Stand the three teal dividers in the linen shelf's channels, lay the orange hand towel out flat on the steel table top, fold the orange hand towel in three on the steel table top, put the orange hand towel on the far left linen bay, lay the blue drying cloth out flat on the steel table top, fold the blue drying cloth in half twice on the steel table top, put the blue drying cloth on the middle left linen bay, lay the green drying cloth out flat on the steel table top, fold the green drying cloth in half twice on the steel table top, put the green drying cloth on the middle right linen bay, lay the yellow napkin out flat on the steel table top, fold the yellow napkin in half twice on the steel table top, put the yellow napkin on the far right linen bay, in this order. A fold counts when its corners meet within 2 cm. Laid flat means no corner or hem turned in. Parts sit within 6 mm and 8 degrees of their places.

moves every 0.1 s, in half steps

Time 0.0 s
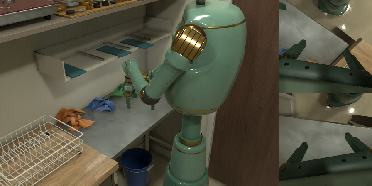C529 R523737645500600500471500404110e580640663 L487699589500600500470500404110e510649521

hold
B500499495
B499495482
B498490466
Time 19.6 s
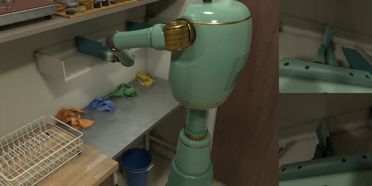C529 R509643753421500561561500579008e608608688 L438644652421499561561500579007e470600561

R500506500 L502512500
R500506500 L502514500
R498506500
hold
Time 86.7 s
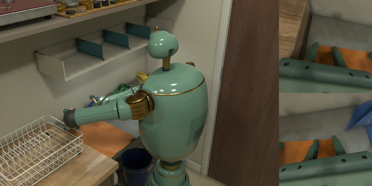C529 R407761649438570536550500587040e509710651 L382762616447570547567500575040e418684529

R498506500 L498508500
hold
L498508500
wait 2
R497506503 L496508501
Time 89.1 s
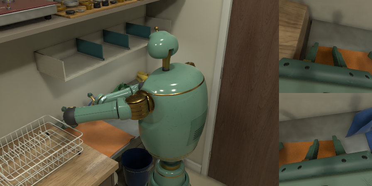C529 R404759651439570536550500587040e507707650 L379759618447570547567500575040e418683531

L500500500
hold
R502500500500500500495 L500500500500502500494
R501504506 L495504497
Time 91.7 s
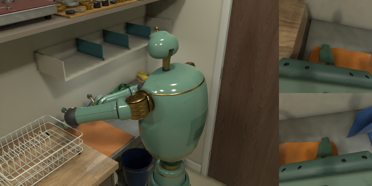C529 R403762652439570536550499587000e506707648 L378762619446570547567501575000e418685533

hold
R500502498
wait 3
R500498498 L502500500
R500496498 L502496500
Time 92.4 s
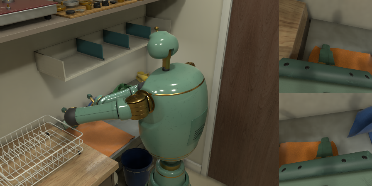C529 R403761652439570536550500587000e506707647 L378761619447570547567501575000e418685533

R500492500 L501494498
R504484499 L505488497
R507478496 L507482496
R510474491 L509474494e494478491
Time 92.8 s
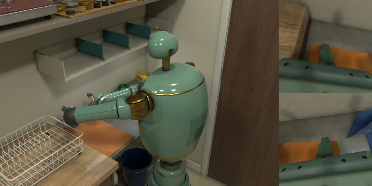C529 R404759651439570536550499587000e506707649 L379759619447570547567501575000e418683531

R512472489 L512470491
R514466488 L515466488
R514464488 L515464488
R511478493 L510476491
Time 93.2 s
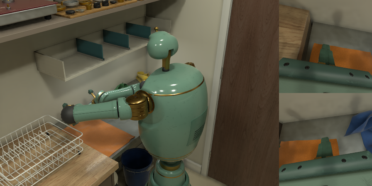C529 R407751649438570536550500587000e508708653 L382752616447570547567500575000e417678527

hold
R500500498
hold
hold
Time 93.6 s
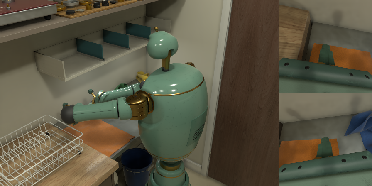C529 R407751649439570536550500587000e508708653 L382751616447570547567500575000e416677527

hold
hold
R501500498
hold
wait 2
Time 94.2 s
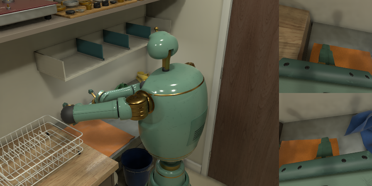C529 R407751648439570536550500587000e508708653 L382751616447570547567500575000e416677527

R513490493499500496514 L512492491497500497514
R528482480496502493510 L526482479494500493510
R544474470494502491500 L541472465491500490500
R557468463493504487508 L552468454489498488508
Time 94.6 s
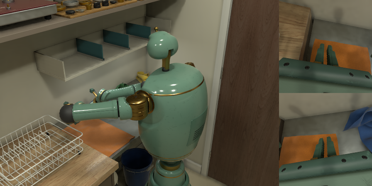C529 R411748645441573535550500586010e510709655 L386749613449573545567500575010e416673523

R567468456490504484500 L562466445488498486500
R577470447489504480509 L569468439486498485510
R579474447489506480500e512520491 L572474436485498483500
R580480449489506480508 L572478434485498483508
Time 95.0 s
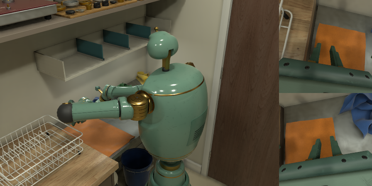C529 R428741634452583529553500585027e514714655 L401741599458583536566500576027e417667513

R580488449489506480500 L570486435485498483500
R579492445489504480500 L572494434483498482500
R580500442486504479500e509524479 L576502433482498480500e509484471
R580508440482506480500e503496512 L578508433484498477500e510488468
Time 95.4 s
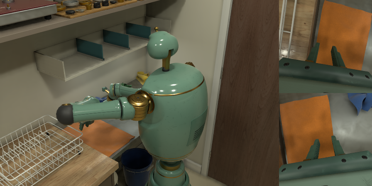C529 R445739622465591522555501583035e517720650 L417740585469591527565500576035e419663505

R584516439480506478500e495468545 L581516428485498475500e511498464
R589520436479504476505e490450556 L584520425485498473505
R590526440479504476500e492454548 L581524428483498473500e513518462
R587526443478504477500e503478528 L575526431483498473500e515528463
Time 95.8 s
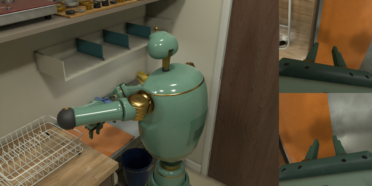C529 R464744609479597510558504581040e515712659 L434744570486598516563496577040e422664496

R578528449478504477500e513506509 L569528439485498475500
R569526454480504480500e516520498 L559528450488498478500
R556528461e517524494 L545526459492498485500
R544528470497502495503e515522492 L527518477496500493503
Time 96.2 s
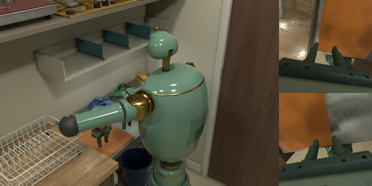C529 R479750599492600498561507579040e518715660 L447750559501600508561493579040e425669490

R527516483 L508506492
R511504495500500498495 L501500498498500500496
hold
R500500500
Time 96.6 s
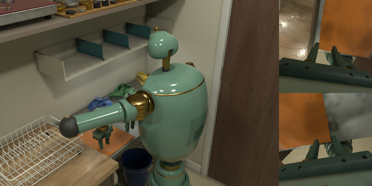C529 R482752597493600498561506579038e519716659 L448751558501600507561494579037e425669490

hold
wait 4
R500500502
hold
hold
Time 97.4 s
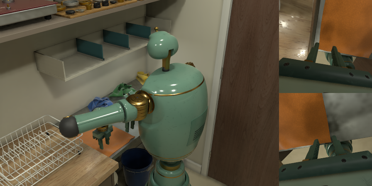C529 R482752597493600498561506579038e520717659 L448751558501600507561494579037e425669490

hold
L500502500
R500500500e509502496 Le502502500
Re518500491 Le502494501
Re524496490 Le500484506
